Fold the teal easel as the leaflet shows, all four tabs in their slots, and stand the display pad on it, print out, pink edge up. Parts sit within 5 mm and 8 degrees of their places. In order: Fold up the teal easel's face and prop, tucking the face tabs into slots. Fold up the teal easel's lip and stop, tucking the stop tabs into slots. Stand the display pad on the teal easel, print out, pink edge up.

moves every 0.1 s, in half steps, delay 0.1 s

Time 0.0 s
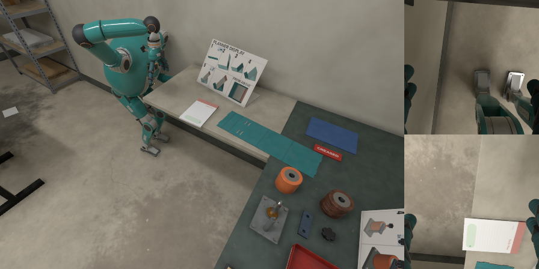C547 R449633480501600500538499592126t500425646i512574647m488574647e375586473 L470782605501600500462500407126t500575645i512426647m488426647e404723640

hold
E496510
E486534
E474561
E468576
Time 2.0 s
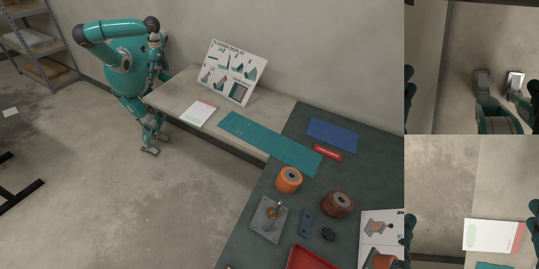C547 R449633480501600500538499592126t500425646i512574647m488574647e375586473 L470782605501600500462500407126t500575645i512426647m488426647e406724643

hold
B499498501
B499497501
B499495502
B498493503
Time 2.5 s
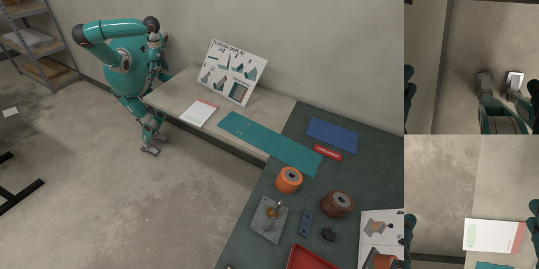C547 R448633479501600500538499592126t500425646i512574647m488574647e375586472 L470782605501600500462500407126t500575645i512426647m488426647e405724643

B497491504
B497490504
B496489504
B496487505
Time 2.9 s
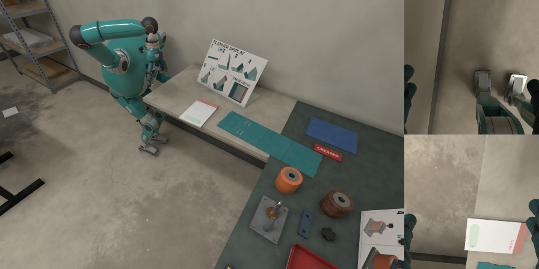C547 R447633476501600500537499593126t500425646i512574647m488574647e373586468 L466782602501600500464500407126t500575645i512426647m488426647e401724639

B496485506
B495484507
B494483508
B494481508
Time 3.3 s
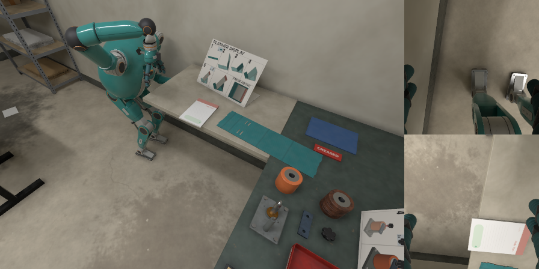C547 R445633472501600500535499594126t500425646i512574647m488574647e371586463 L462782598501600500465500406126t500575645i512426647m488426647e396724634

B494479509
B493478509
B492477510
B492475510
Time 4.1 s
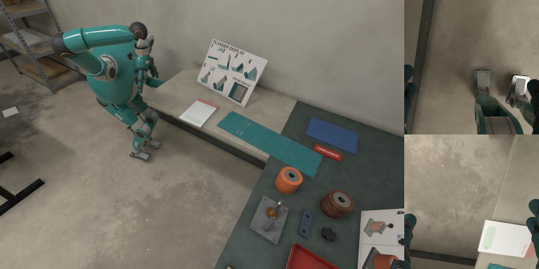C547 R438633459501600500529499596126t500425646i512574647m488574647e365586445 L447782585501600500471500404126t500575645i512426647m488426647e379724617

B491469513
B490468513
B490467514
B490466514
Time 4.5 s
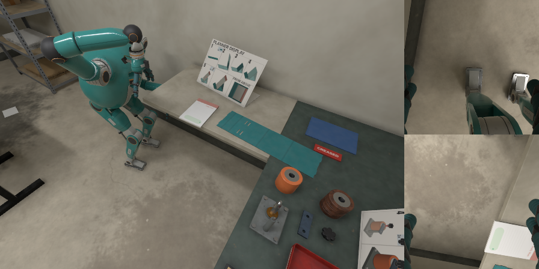C547 R435633451501600501526499597126t500425646i512574647m488574647e363586436 L440782578501600500475500403126t500575645i512426647m488426647e372724609

B489465514
B489464515
B489463516
B488462516
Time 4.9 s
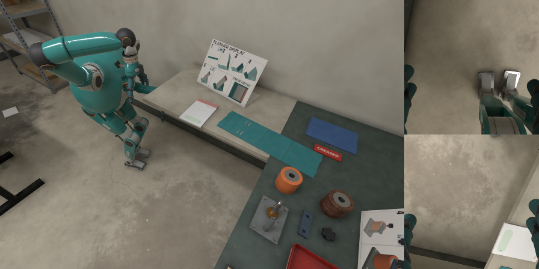C547 R431633441501600501521499598126t500425646i512574647m488574647e360586423 L430782568501600500479500402126t500575645i512426647m488426647e361724596

B488462516
B488461516
B488461516
B488460516
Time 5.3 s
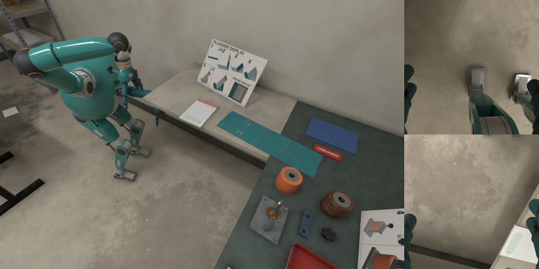C547 R427633428501600501516499599126t500425646i512574647m488574647e356586404 L419782555501600500484500401126t500575645i512426647m488426647e347724577

B488460517
B488459517
B488459517
B487459517
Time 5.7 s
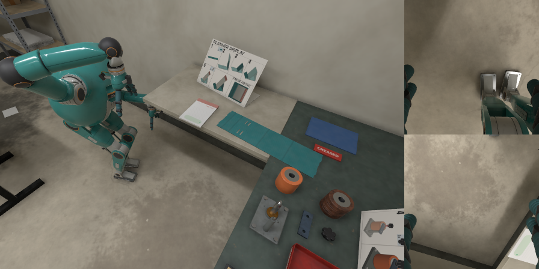C547 R424633416501600501511499599126t500425646i512574647m488574647e355586388 L409782542501600500489500401126t500575645i512426647m488426647e337724561

B487458518
B487458518
B488458517
B488458517
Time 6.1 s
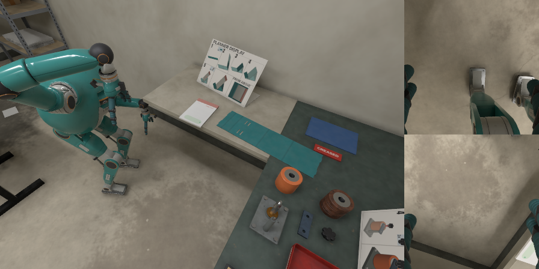C547 R421633405501600501506499600126t500425646i512574647m488574647e354586376 L401782530501600500494500400126t500575645i512426647m488426647e329724548

B487459517
B487459517
B487459517
B488459517
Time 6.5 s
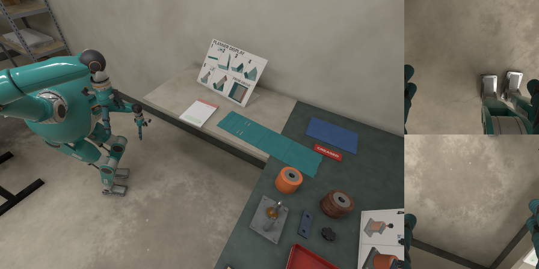C547 R419633391501600501501499600126t500425646i512574647m488574647e353586356 L392782515501600500500500400126t500575645i512426647m488426647e317724526

B488459517
B488460517
B488460517
B488461516
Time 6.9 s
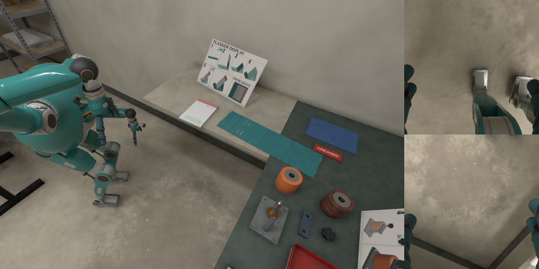C547 R418633378501600501496499600126t500425646i512574647m488574647e354586341 L384782501501600500505500400126t500575645i512426647m488426647e309724508

B488461516
B489462516
B489463516
B489464515
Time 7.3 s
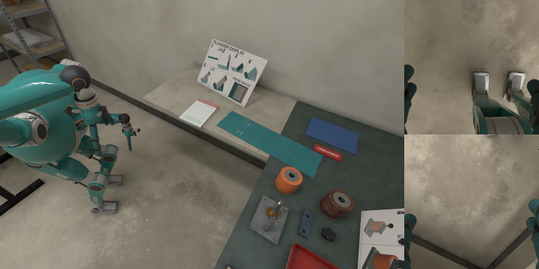C547 R417633368501600501491499600126t500425646i512574647m488574647e355586329 L378782489501600500509500400126t500575645i512426647m488426647e304724495

B489465515
B489465514
B489466514
B490467514
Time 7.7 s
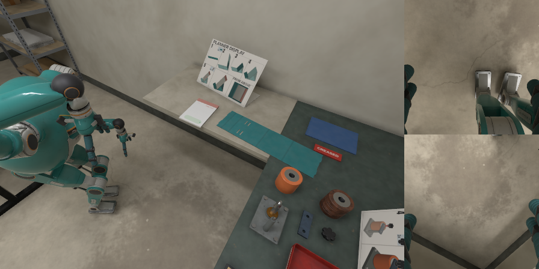C547 R417633357501600501487499599126t500425646i512574647m488574647e356586316 L373782476501600500514500401126t500575645i512426647m488426647e298724479

B491469513
B491470512
B491471512
B491471512
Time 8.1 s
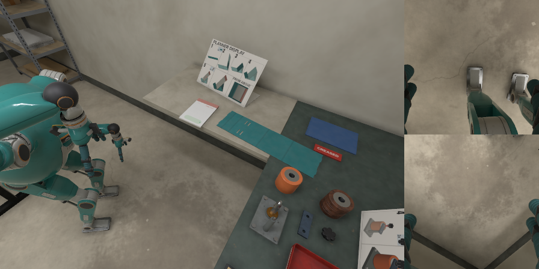C547 R417633347500600501483499599126t500425646i512574647m488574647e358586304 L369782465501600500517500402126t500575645i512426647m488426647e294724464

B491473512
B492474511
B493476510
B493477509
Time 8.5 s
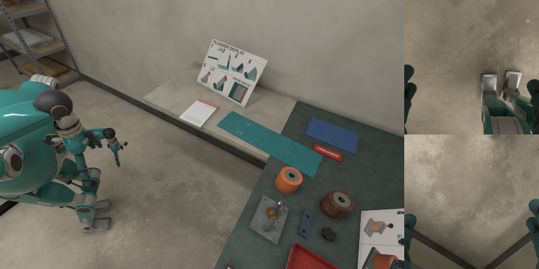C547 R418633338500600501479499598126t500425646i512574647m488574647e361586291 L365782454501600500521500402126t500575645i512426647m488426647e290724449

B493478509
B494480509
B494482508
B495483507
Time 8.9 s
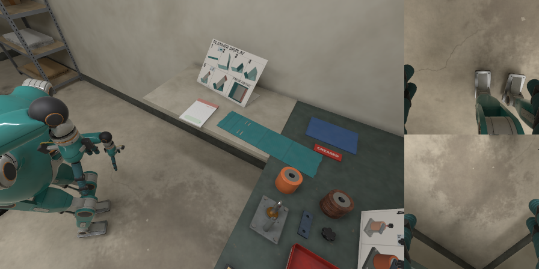C547 R418633333500600501477499597126t500425646i512574647m488574647e362586285 L363782447501600500523500403126t500575645i512426647m488426647e288724441

B495484506
B495486506
B496488505
B497489505
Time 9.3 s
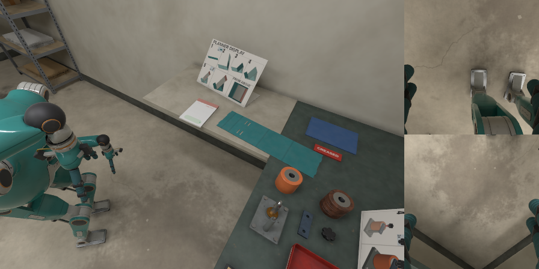C547 R419633328500600501475499597126t500425646i512574647m488574647e364586279 L361782441500600500525500403126t500575645i512426647m488426647e286724434

B497490504
B497492503
B498494502
B499496502
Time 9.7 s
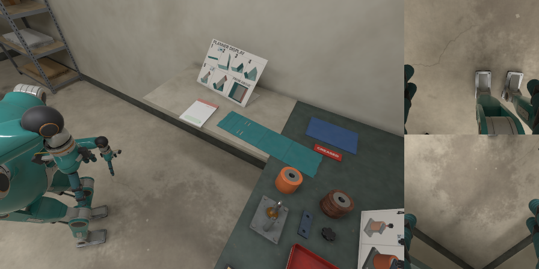C547 R419633325500600501474499597126t500425646i512574647m488574647e365586275 L360782438500600500526500404126t500575645i512426647m488426647e286724429

hold
B500499500
hold
hold
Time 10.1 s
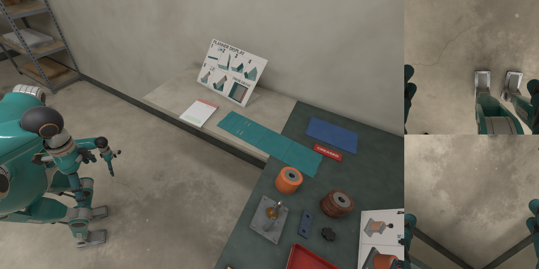C547 R419633325500600501474499597126t500425646i512574647m488574647e365586274 L360782437500600500526500404126t500575645i512426647m488426647e286724428

hold
hold
R500496500e495492503 L503496501
R497482499e485470509 L504482500e503486501
R497464499501500497500e474446516 L505466502501500497500e502470499
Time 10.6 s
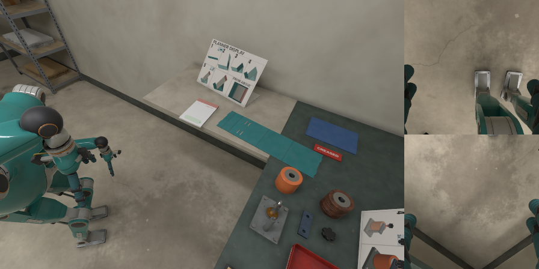C547 R419632325500600501474499597126t500425646i512574647m488574647e365586274 L361781437500600500526500404126t500575645i512426647m488426647e286724428

R497450499e470432521 L505454502e500460500
R496442500e472428524 L504444500e502456499
R497444499500500500500e473430523 L503444501500500500500e502456499
R499452498e476434520 L503452501e502456499
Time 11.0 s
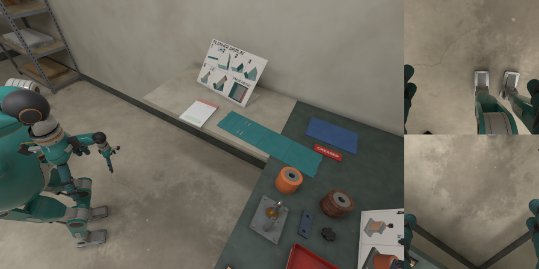C547 R418620324502600501474499597126t500425646i512574647m488574647e359572279 L362770437502600501527500404126t500575645i512426647m488426647e286716428

R497460499499500498500e483442515 L503460501500500500500e500456500
R498460501e487448506 L503462501e500454500
R498458501e495452503 L500458500e499454498
R500458500e498456501 L499458498500500500500e497454499
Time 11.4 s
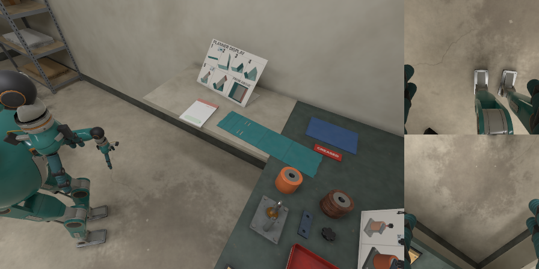C547 R418611324503600501474500597126t500425646i512574647m488574647e355559282 L363761438503600501527500404126t500575645i512426647m488426647e287706428

R502464499e503462501 L495462498e496456500
R504478500501500502500e505468502 L490474498499500503500e495458498
R508496503500500504500e510478507 L486492498e495466498
R508508503e514494507 L488504497499500503500
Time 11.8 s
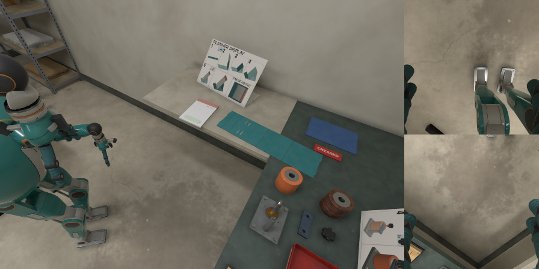C547 R418604324502600501474499597126t500425646i512574647m488574647e355551282 L362754437502600501526500404126t500575645i512426647m488426647e286697427

hold
R502504499 L497502499499500503500
hold
hold
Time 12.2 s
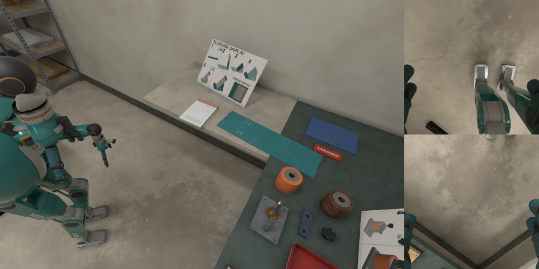C547 R420606325501600501474500597126t500425646i512574647m488574647e357550283 L360755437500600500526500404126t500575645i512426647m488426647e286695427

L503498501
L511496504503502497500
L524494509507506490500
L541488516509510487500
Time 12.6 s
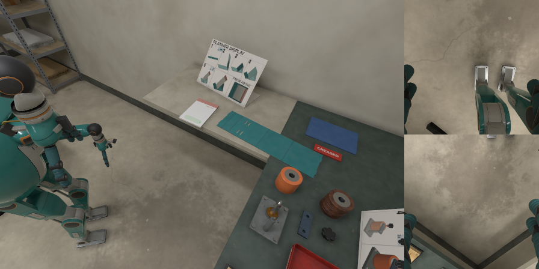C547 R420606325501600501474500597126t500425646i512574647m488574647e357550283 L361754437502600501525501403126t500575645i512426647m488426647e286695427

L560482521513514481500
L577476524519518474500
L591466526523524469500e527500534
L609452527527528463500e535500541
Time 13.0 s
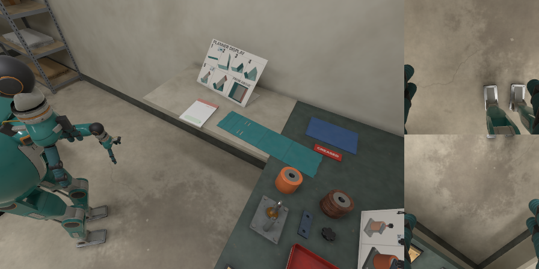C547 R419605325501600501474499597126t500425646i512574647m488574647e357550283 L376750442518598512515509401126t500575645i512426647m488426647e289695431

R500498500 L623438527532532459500e539498541
L631424521534538455500e543494544
L642402511539542451500e549490548
L643386500542546448500e553486553
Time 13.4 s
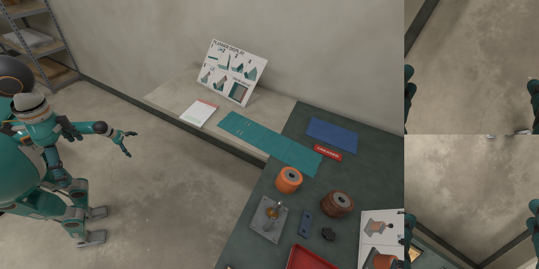C547 R419605325501600501474499597126t500425646i512574647m488574647e357550283 L403735448551582525495532405126t500575645i512426647m488426647e298695440

L641370485547552445500e555482556
L635354468553556443500e560476558
L621344448555558442500e562470557
L603338428558562440500e563464559
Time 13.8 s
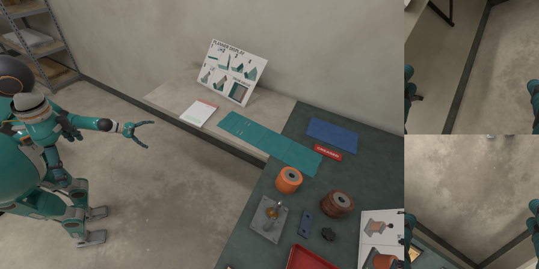C547 R419605325501600501474500597126t500425646i512574647m488574647e357550283 L437701441590539519483572433126t500575645i512426647m488426647e314689454

L582338411563564440500e565456560
L558346396566566443500e567448559
L536358387569568444500e567440559
L510378383571568443500e564432556
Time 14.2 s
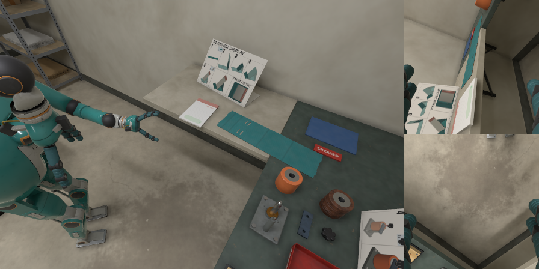C547 R419605325501600501474500597126t500425646i512574647m488574647e357550283 L451667418598497480499598482126t500575645i512426647m488426647e329678467

L488404384572566447500
L471430394574564450500
L458458409576564454500
L450482431576562458500
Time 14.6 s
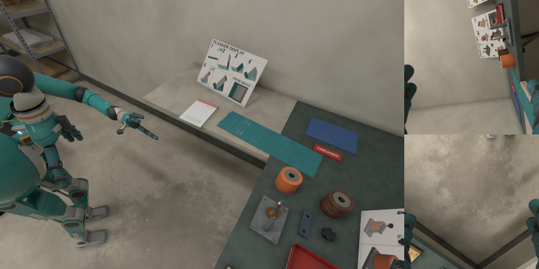C547 R419605325501600501474500597126t500425646i512574647m488574647e357550283 L446652397578487439533591523126t500575645i512426647m488426647e338666475

L446502455574558464500
L446518479573556468500
L449530504571552472500
L455534527569548477500
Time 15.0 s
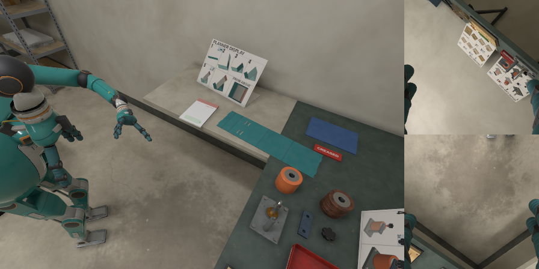C547 R419605325501600501474500597126t500425646i512574647m488574647e357550283 L434654388545513412569558544126t500575645i512426647m488426647e347647484

L462536546565544483500
L468532563560538487500
L472528573557534489500
L476520577552530494500
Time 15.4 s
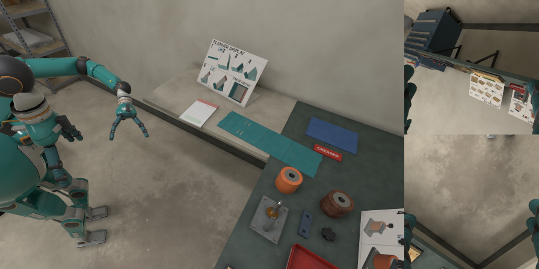C547 R419605325501600501474500597126t500425646i512574647m488574647e357550283 L425663401521554418589525539126t500575645i512426647m488426647e350627490

L481512577547524496500
L483508574541520499500
L485502568535516499500
L487500561529512502500
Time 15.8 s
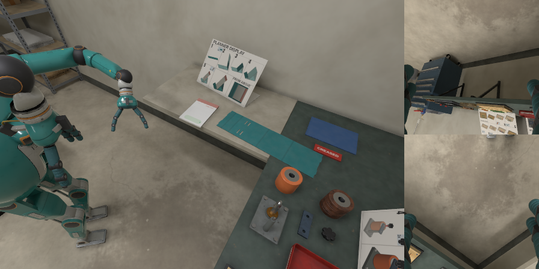C547 R419605325501600501474499597126t500425646i512574647m488574647e357550283 L421666418511576436595512530126t500575645i512426647m488426647e350616493

L490498549523510502500
L493498536516508501500
L495498522509504500500
L498498510
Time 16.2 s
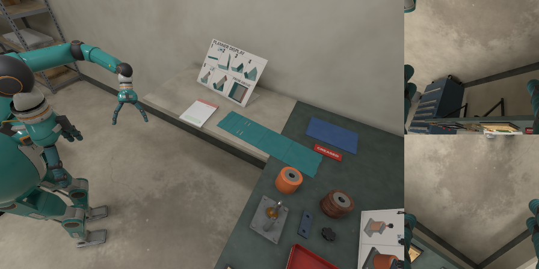C547 R419605325501600501474499597126t500425646i512574647m488574647e357550283 L419666426507584446596509526126t500575645i512426647m488426647e349612493

L501500502503500501500
hold
L500500500
hold
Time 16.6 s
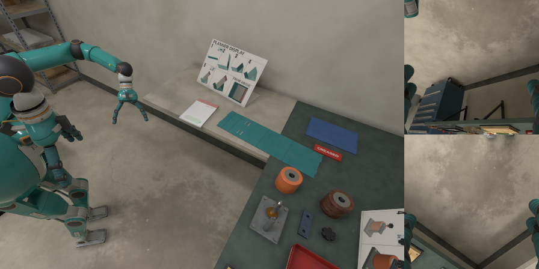C547 R419605325501600501474499597126t500425646i512574647m488574647e357550283 L419666427506585447596509526126t500575645i512426647m488426647e349612493

B501499500
B503498502
B506495504
B509492506
B512489507
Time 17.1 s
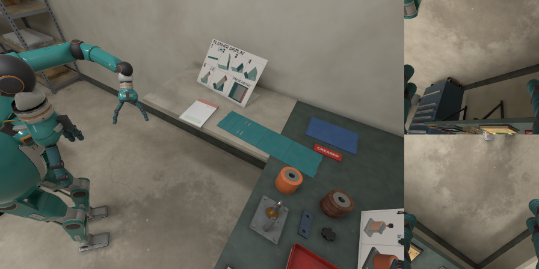C547 R421605325501600501473500596126t500425646i512574647m488574647e359550283 L419665427507585447596509527126t500575645i512426647m488426647e350612493

B515487509
B517484511
B520482513
B523480514
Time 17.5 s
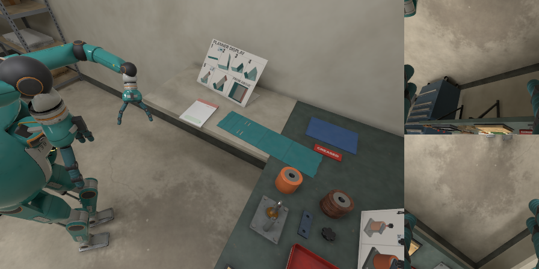C547 R430605324501600501471500596126t500425646i512574647m488574647e369550281 L426666426508584447595509530126t500575645i512426647m488426647e354612490

B526478516
B528475517
B530473519
B532471520
